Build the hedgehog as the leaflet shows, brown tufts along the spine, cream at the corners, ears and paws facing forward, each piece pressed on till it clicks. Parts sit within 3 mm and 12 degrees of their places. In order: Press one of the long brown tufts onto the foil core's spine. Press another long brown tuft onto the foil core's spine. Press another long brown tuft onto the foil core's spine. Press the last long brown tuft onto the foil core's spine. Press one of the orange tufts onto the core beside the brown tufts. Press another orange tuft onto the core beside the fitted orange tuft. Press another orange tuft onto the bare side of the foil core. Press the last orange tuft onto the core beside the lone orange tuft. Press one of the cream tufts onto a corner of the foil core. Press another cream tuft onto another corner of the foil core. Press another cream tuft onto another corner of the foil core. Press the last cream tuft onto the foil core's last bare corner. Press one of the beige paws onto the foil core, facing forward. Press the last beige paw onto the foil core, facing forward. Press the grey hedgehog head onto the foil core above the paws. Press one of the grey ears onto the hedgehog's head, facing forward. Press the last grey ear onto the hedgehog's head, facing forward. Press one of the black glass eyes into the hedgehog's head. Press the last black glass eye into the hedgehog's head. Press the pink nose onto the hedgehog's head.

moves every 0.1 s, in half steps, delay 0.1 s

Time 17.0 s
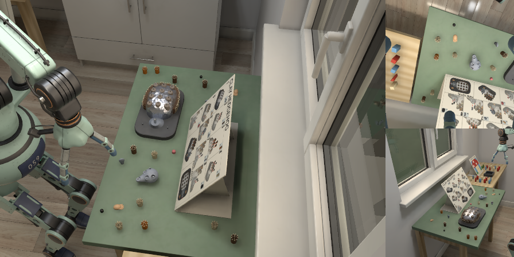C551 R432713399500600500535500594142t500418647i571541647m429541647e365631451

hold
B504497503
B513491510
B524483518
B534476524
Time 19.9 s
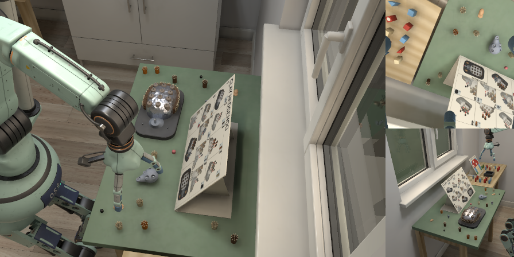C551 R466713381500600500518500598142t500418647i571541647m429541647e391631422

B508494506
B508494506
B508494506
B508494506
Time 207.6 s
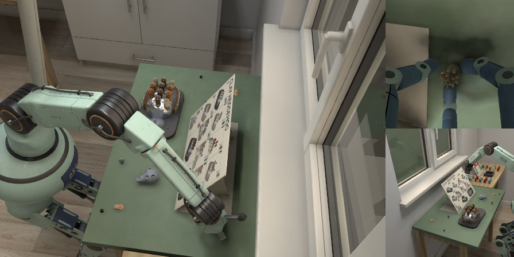C551 R526794390516596525449530419028t500478647i519511646m481511647e456683410

Rt500505500i496498500m505497499
Rt500505500i496498500m505497499
Rt500505500i496498500m505497500
Rt500505500i496497500m502499500
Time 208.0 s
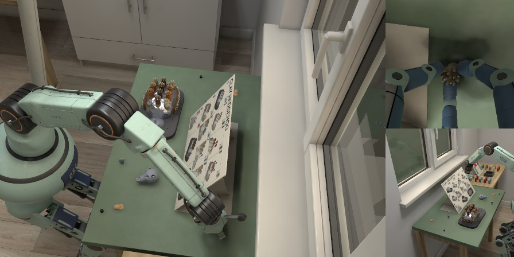C551 R526794390516596525449530419018t500483647i516509647m486508647e456683410

Rt500507497i492495496m508495496
Rt500513492i483490489m517490488
Rt500519488i476486483m524486482
Rt500518490i478487485m523487484
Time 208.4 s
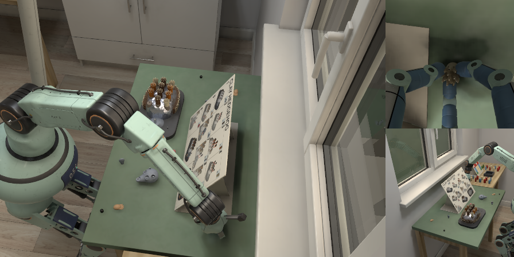C551 R526794390516596525449530419014t500486646i514508646m487507646e456683410

R500498500t500517491
R498492498
R497484494
R495468488
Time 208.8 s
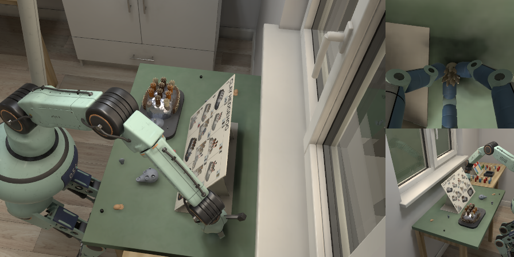C551 R525793389516596525449530419014t500486646i514508646m487507646e455682410

R488454485
R464444479
R437442476
R421450476
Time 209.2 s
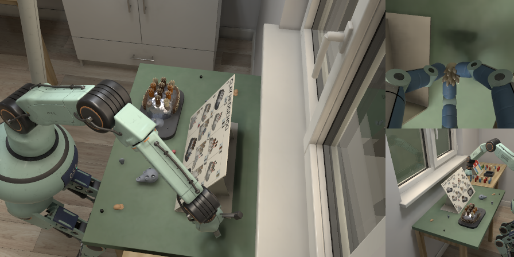C551 R518781385516595525449530419014t500486646i514508646m487507646e449672410

R415462478
R414468480500502502500
R412468483500504502500
R409470493498506504500
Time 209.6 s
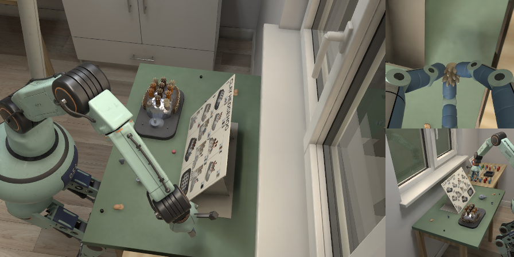C551 R499773380517595524447530420014t500486646i514508646m487507646e438659410

R408472507498508504500
R421474532498510502500
R435476555498510504500
R449482575498510504500
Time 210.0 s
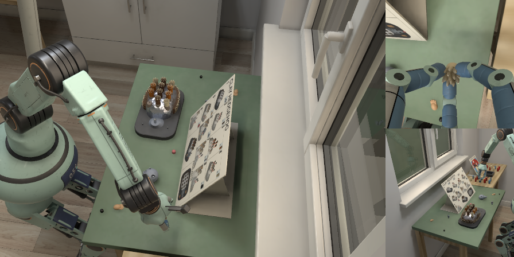C551 R481767387517596521441528424014t500486646i514508646m487507646e426647418

R464488586498510504500t500516491m523489485
R475490593500512504500
R481492594500512502500
R483490594498512502500
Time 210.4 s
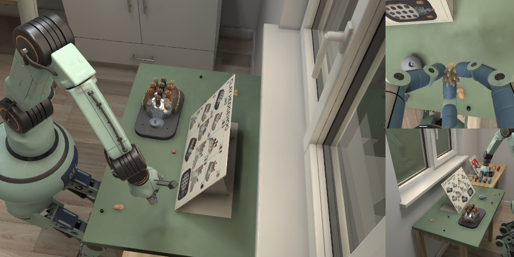C551 R475765406517597519434526429014t500486645i514508646m488507646e419639430

R483488594498510502500
R483488594500510502500
R485490594500512502500
R485492594500512502500
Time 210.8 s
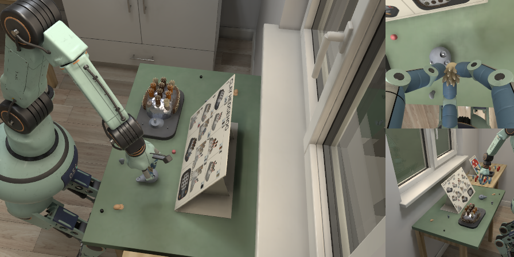C551 R471763427518597515428523435013t500486645i514508646m488507646e410634440

R485494590500510502500
R486494578500508502500
R488492559500508502500i477488485
R490494541500510502500
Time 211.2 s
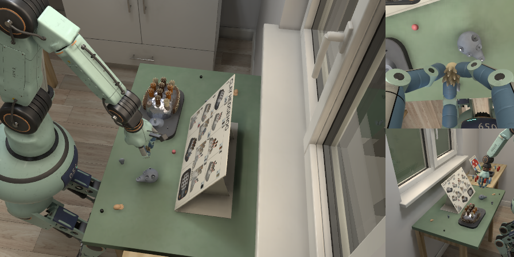C551 R468761444517598513423522440013t500486645i514508646m488507646e404632445

R492498523500508502500
R495500511
hold
hold
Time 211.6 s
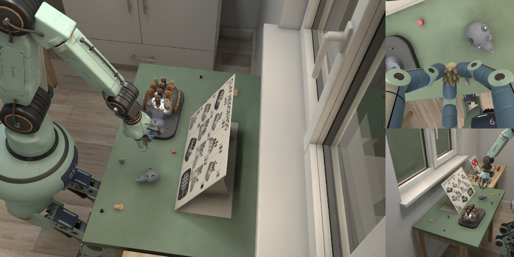C551 R467761447517598512421521443013t500486645i514508646m488507646e402631445

hold
B499503500
B499507500
R500500502 B498512500
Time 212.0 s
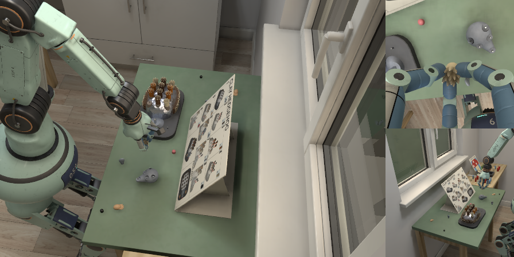C551 R466761449517598513421521443013t500486645i514508646m488507646e402631447

B497517500
B496521500
B496525500
B495528500
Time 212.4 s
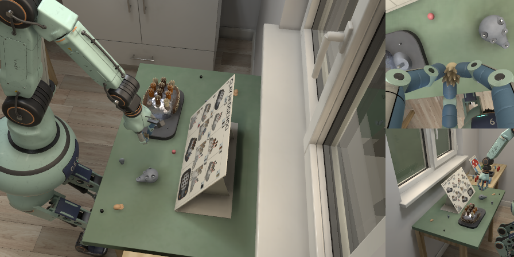C551 R466761458517598512421521443013t500486645i514508646m488507646e402631456

B495531500
B494534500
B494536501
B494536501
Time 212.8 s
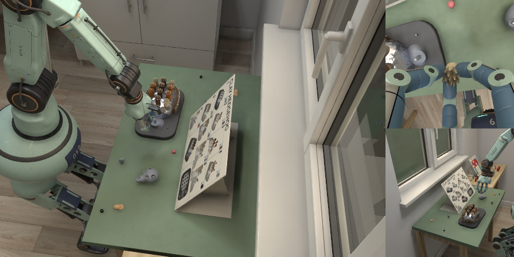C551 R465761473517598512421521443013t500486645i514508646m488507646e401631470

B494536500
B493536500
Rt500515492i477487484m524489484 B493535500
B494534500
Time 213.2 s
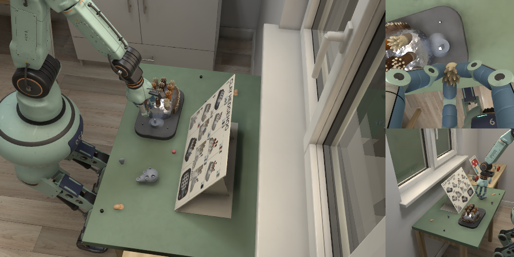C551 R465761489517598512421521443013t500486645i514508646m488507646e400631487

B495532500
B495529500
B496525500
B497521500
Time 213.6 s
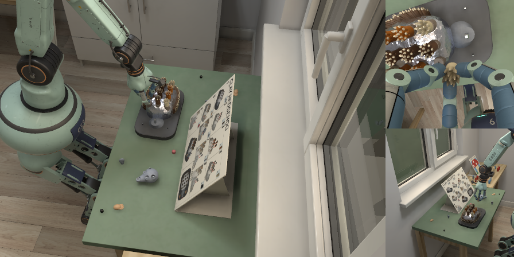C551 R464761502517598512421521443013t500486645i514508646m488507646e400631500

B497517501
B497512501
B498508500
hold
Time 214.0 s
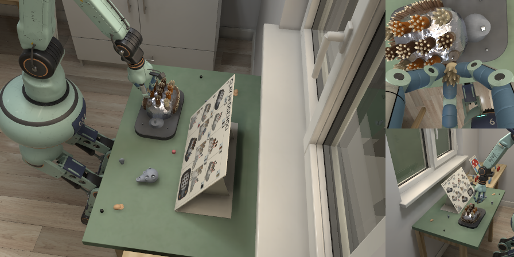C551 R464761508517598512421521443013t500486645i514508646m488507646e400631506

hold
hold
hold
hold
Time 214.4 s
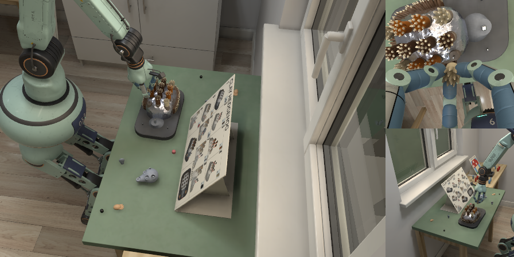C551 R464761508517598512421521443013t500486645i514508646m488507646e400631506

R501518508498500502500
R503536512496500502500
R503542508496500502500
R500538502
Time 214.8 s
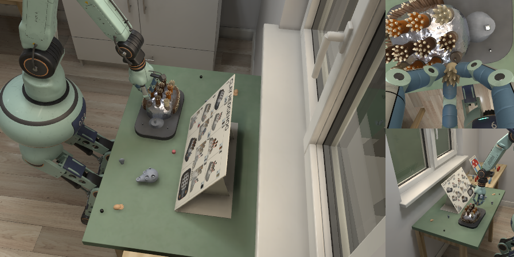C551 R464767510515598510421518442013t500486645i514508646m488507646e406633506

R500522500
hold
hold
hold
hold
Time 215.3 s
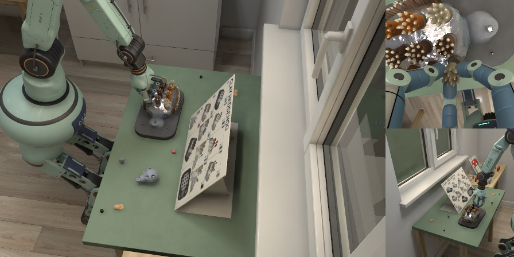C551 R464770510515598510420518442013t500486645i514508646m488507646e409634505

R500502500
hold
R500502500
R500504500
R500506500
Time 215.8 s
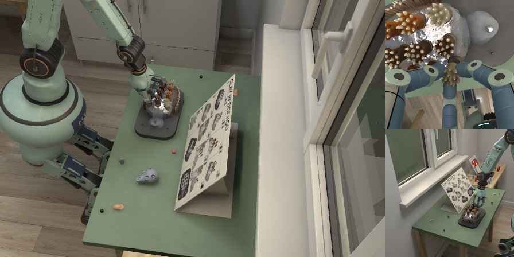C551 R464771510515598510420518442013t500486645i514508646m488507646e410635505

R500506500
R500504500
R500506500
R500508500t500512495i479490487m522492487
